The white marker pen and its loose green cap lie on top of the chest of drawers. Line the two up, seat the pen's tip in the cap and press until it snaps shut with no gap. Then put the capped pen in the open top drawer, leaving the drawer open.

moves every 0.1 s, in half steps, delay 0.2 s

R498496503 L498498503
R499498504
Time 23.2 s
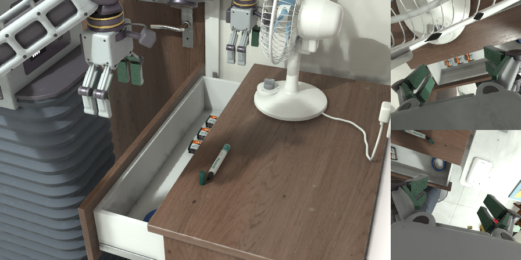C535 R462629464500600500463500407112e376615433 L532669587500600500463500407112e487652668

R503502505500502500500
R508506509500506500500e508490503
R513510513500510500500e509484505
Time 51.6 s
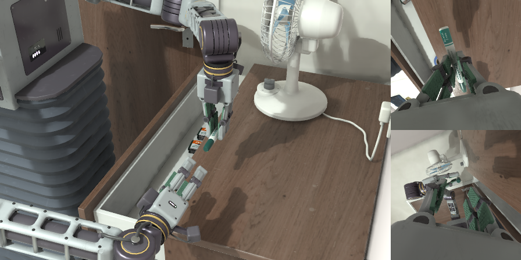C535 R494676461538500592447582522050e376658438 L511676507500600500593500463015e489638604

L494496523
L491496528
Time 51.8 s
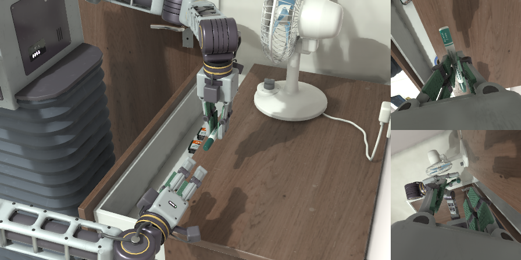C535 R494676461538500593447582522050e376658438 L511675508500600500593500463015e490638606

L488496534
L487496539
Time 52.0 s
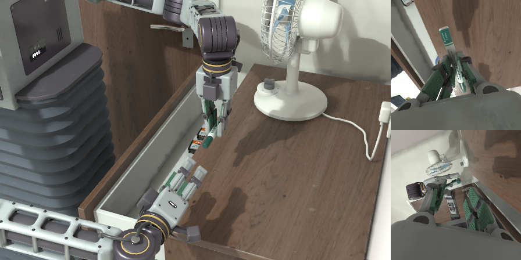C535 R494676461538500593447582522050e376658438 L511675510500600500593500463015e490639607

L483498540
L479500540
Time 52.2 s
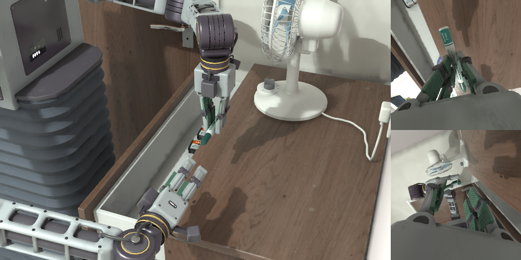C535 R494676461538500593447582522050e376658438 L509675514500600499593500463015e492640613

R499496502 L472500542e507508533
L470502545e507506536
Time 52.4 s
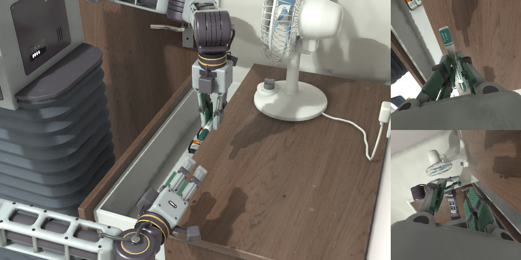C535 R494676461538500593447582522050e376658438 L508675518500600499593500463015e493642617

L468506546
L468510546
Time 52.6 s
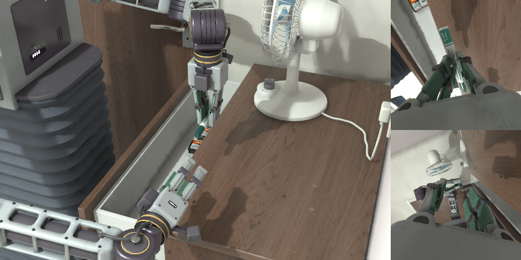C535 R494676461538500593447582522050e376658438 L505676521500600499593500463015e493642619

L467514545
L467518542
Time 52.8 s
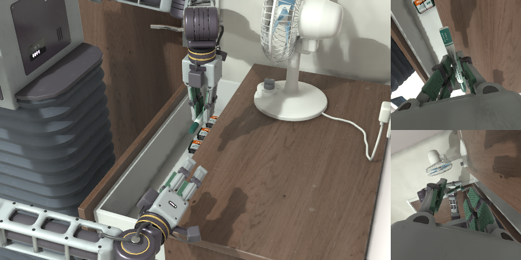C535 R494676461538500593447582522050e376658438 L502677526500600499593499463015e494643624

L466524540
L469528536
